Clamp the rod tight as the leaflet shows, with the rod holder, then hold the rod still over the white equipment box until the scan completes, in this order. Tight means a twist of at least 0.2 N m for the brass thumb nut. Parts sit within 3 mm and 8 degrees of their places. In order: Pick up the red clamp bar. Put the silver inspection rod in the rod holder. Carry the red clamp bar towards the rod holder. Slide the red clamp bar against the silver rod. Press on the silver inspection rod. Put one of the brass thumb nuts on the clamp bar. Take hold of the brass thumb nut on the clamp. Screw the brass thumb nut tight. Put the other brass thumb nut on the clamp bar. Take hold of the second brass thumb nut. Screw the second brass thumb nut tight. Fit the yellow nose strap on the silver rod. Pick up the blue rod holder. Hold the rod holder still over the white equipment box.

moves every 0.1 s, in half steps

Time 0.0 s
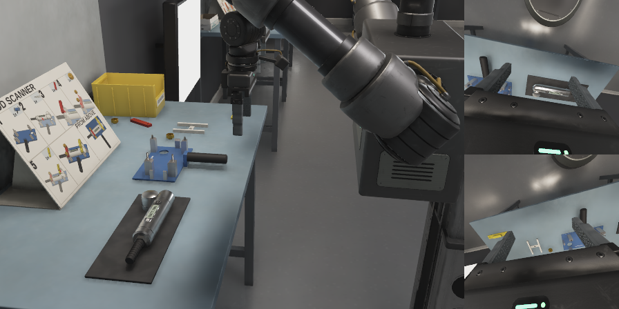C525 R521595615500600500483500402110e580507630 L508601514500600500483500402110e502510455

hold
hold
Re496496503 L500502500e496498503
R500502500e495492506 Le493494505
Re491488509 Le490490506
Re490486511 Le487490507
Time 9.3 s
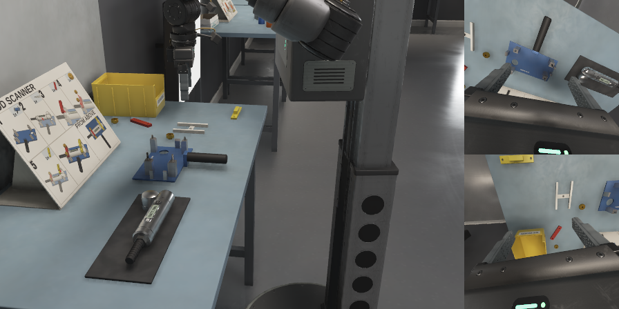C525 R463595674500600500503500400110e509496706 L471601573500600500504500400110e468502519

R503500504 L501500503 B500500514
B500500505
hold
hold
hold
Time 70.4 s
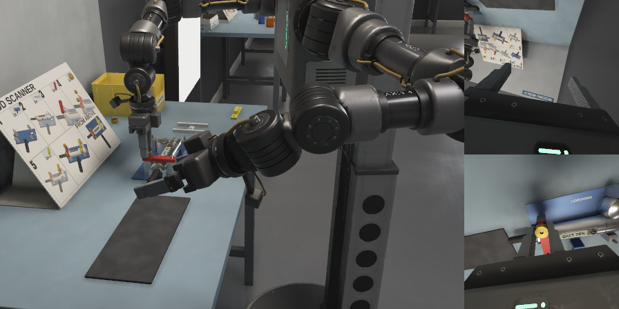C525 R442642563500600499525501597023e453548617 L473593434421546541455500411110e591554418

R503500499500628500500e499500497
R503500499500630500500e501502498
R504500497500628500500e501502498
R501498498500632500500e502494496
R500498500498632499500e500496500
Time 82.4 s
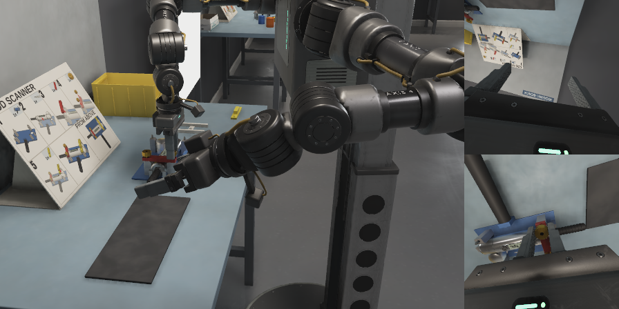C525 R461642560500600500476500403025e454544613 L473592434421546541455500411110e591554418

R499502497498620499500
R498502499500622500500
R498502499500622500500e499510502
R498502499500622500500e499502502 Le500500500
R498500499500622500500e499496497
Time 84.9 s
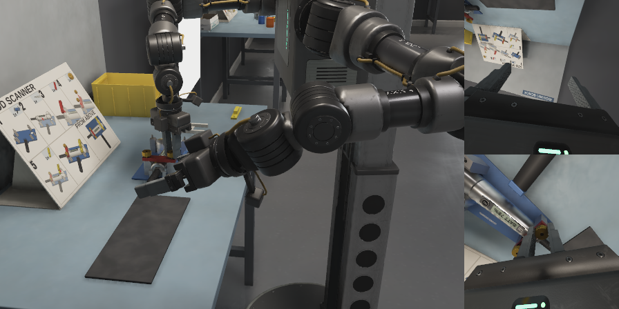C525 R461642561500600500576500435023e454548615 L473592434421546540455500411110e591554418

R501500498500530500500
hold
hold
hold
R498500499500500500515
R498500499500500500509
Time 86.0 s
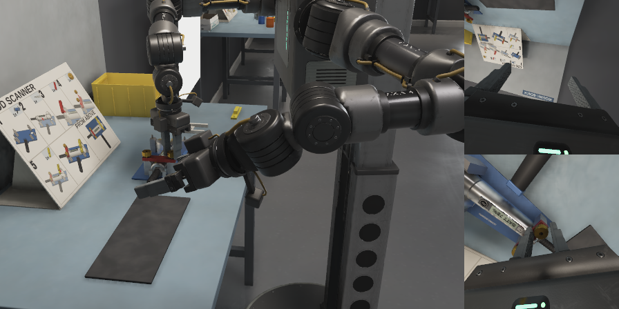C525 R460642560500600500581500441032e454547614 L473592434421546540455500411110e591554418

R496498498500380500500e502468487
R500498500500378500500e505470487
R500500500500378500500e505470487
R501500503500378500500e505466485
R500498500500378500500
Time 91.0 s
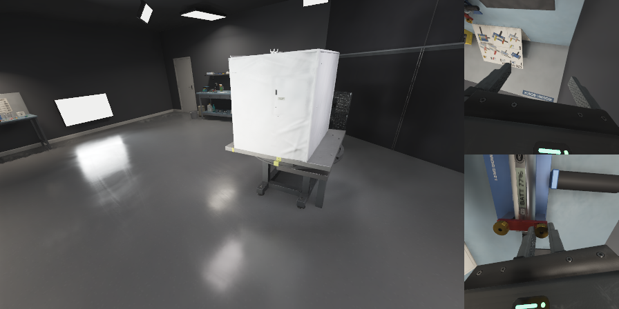C524 R405671012500600500540500592023e353577029 L524621000429546446561500421110e589583069

R500500500500622500500e504496498
R500500500500622500500e500502500
R500500500500622500500e496510502
R500500500500596500500
R500500500500550500500
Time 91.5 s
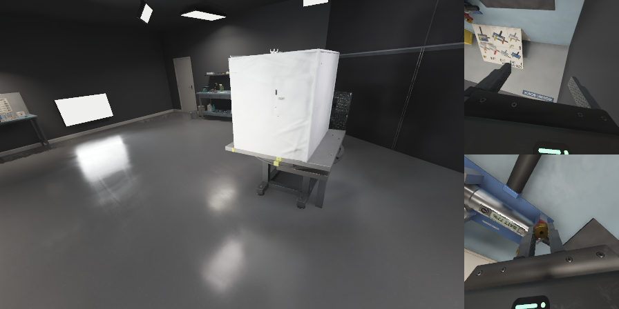C524 R405671012500600500598500522023e352578030 L524621000429546446561500421110e589582069

R500500500500516500500
hold
hold
R500500500500500500514
R500500500500500500509
hold
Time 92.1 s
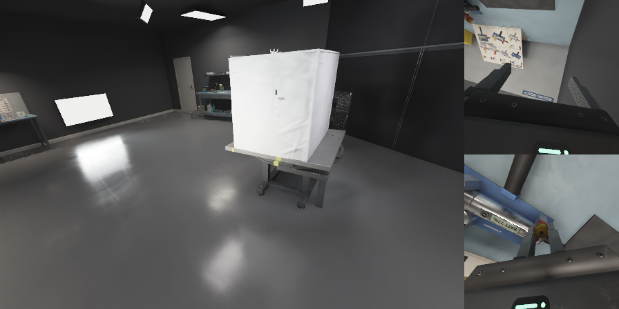C524 R405671012500600500598500519027e352579030 L524621000429546446561500421110e589582069

hold
R500500500500492500500
R500500500500452500500
R498500500500410500500
R500500500500384500500e510472496
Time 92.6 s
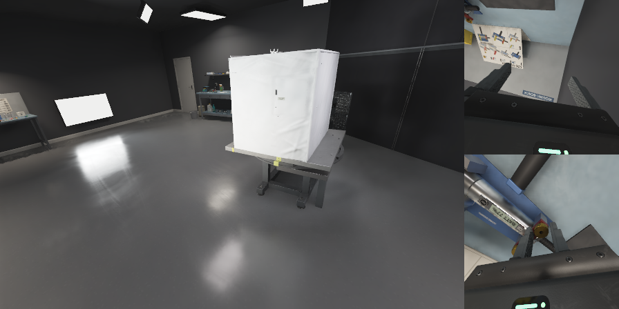C524 R405671012500600500588500548032e353577030 L524621000429546446561500421110e589582069

R500498500500378500500e512466496
R500498500500378500500e514466496 Le500500502
R500498500500380500500
R498500502500378500500
R498498502500378500500
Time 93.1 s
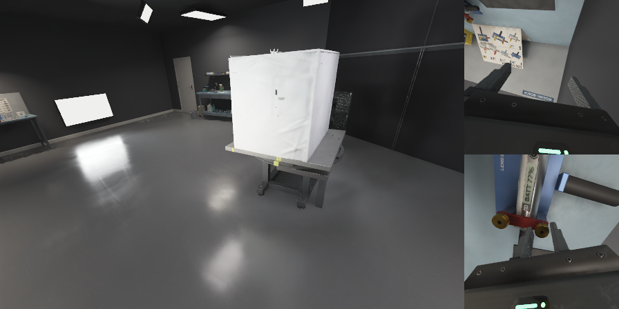C524 R405671012500600500502500600032e356570029 L524621000429546446561500421110e589583069

R500498502500378500500e516468498
R500500500500380500500e520466499
R500500500500378500500e518468501
R500500500500378500500e508488500
R500500500500378500500e504492500
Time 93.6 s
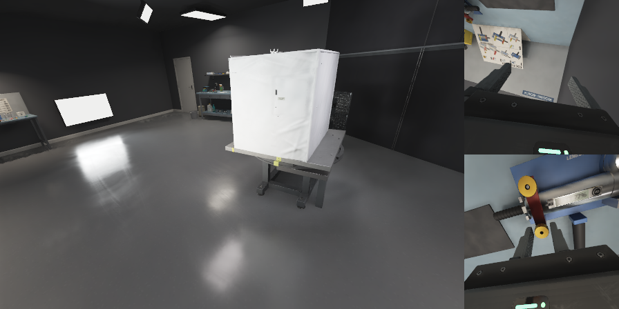C524 R405671012500600500414500550032e360563029 L524622000429546446561500421110e589583069

R500500500500380500500e498500500
R500502502500380500500
R500500502500380500500e494504500
R500498500500378500500e496500500
R498498500500380500500e494504500
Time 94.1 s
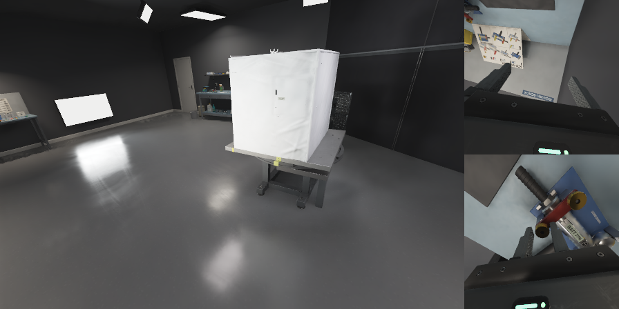C524 R405671012500600500413500450032e359563029 L524621000429545446561500421110e589582069

R498500500500378500500e502496500
R500500500500378498500e500500500
R500498500500380500500e502496500
R500498500500378500500e498502500
R500498500500380500500e498502500
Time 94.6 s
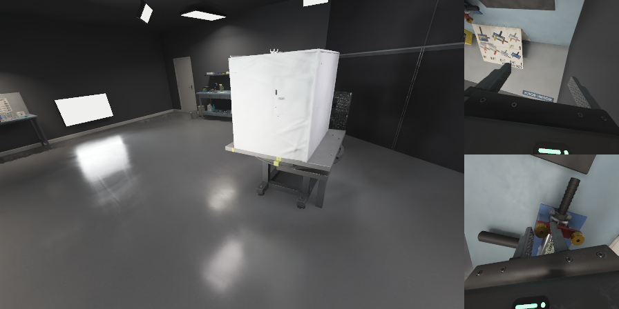C524 R405671012500600500501500400032e360563029 L524621000429546446561500421110e589582069

R500500500500378500500e498502500
R498500500500378500500
R500500500500386500468
R500500500500426500500
hold
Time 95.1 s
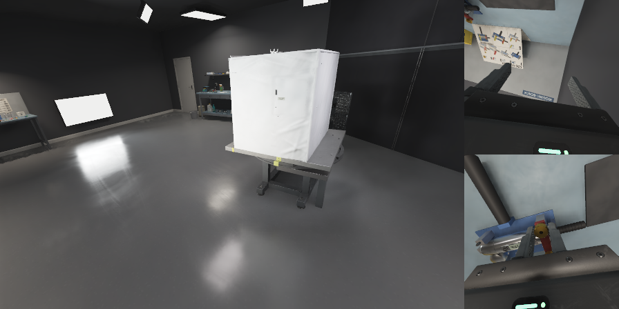C524 R405671012500600500582500442024e361560029 L524621000429546446561500421110e589582069

R500500500500494500500
R500500500500508500500
R500500500500548500500
R500500500500590500500
R500500500500616500500
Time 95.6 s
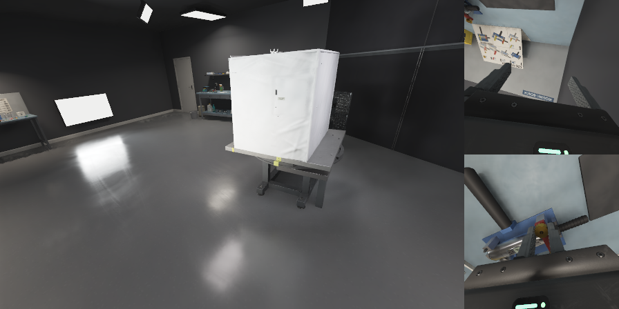C524 R405671012500600500563500422023e360562029 L524621000429546446561500421110e589582069

R500500500500620500500
R500500500500622500500
R500500500500620500500
R500500500500622500500
R500500500500622500500e486526502
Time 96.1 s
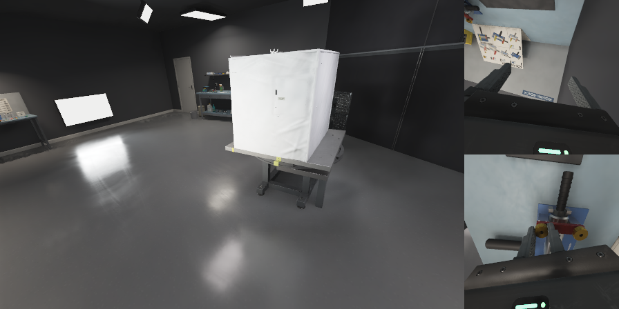C524 R405671012500600500464500407023e355570029 L524621000429546446561500421110e589582069

R500500500500624500500e488524500
R500500500500622500500
R500500500498622500500
R500500502498620500500e494520502
R500500502500622500500e500504500
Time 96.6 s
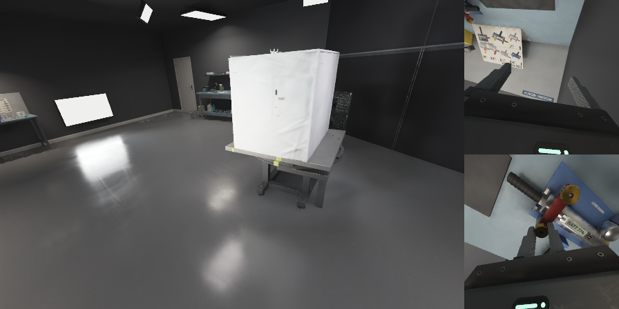C524 R405671012500600500401500486023e352577030 L524621000429546446561500421110e589583069

R500500502500622500500e500504500
R500500502500622500500e500498500
R500500502500620500500e500502500
R500500502500620500500e502494500
R500500500500620500500e500502500
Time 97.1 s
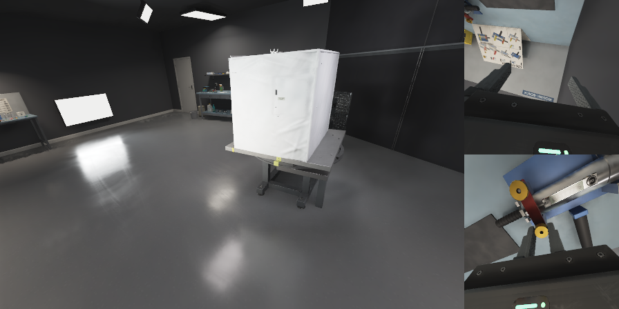C524 R405671012500600500439500580023e353577030 L524621000429546446561500421110e589582069

R500500500500622500500e500500500
R500502500500622500500e500502500
R500502500500622500500e502496500
R500502502500622500500e502496500
R500502502500620500500e500504500 Le500502500
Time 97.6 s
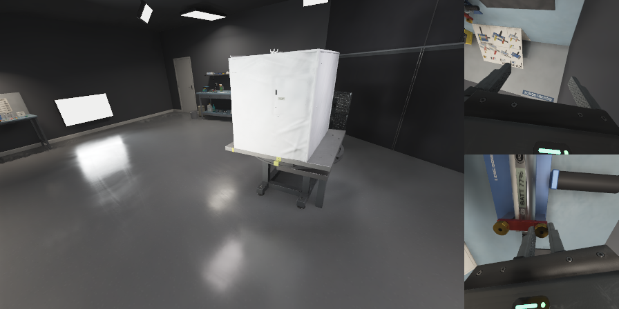C524 R405671012500600500540500592023e353576029 L524621000429546446561500421110e589582069

R500502500500622500500e500500500
R500502500500622500500e498510500
R500502500500614500500e496516502
R500502500500574500500
R500502500500530500500
